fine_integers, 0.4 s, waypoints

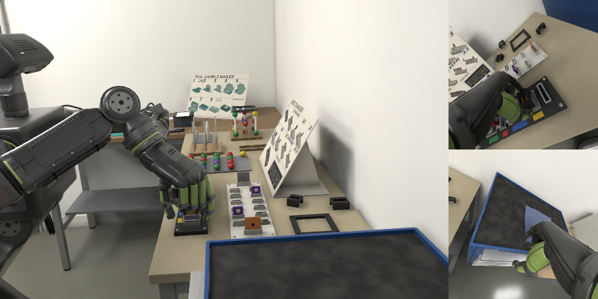R 492 -400 241, 0 1 -100, 93 -36 0, 36, tips 15 12 124, 15 81 125, 7 44 74, -10 40 66, -21 39 60. L 459 31 52, 0 0 -100, -100 1 0, 25, tips 14 -19 124, 15 -73 125, 7 -45 63, -10 -43 56, -22 -41 51. Base. Camera 557 -1056 558, 1 96 -29, 100 -3 -6
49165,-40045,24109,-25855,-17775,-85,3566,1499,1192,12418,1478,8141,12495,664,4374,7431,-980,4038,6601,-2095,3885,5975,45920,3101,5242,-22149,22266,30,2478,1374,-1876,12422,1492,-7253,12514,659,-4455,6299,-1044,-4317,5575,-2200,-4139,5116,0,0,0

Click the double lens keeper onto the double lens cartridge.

49184,-40028,24101,-25854,-17776,-80,3583,1454,1221,12419,1476,8123,12494,666,4379,7360,-986,4055,6590,-2062,3884,5987,45895,3167,5149,-22158,22253,45,3652,1449,-1054,12430,1492,-8151,12521,659,-4405,6749,-994,-4067,5825,-2200,-4089,5416,-2,3,2
